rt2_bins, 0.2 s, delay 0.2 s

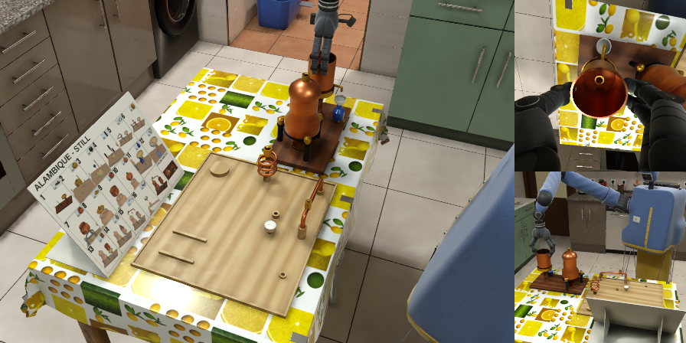R 827 -364 231, 0 0 -100, -49 87 0, 79, tips 0 -54 177, 15 47 178, -15 48 178. Base. Camera -27 792 1046, 52 -53 -67, -71 -71 0

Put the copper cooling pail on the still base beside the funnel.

0 128 129 125 128 128 128 148 128 128 128 128 128 128 128 128 128 128 128 128
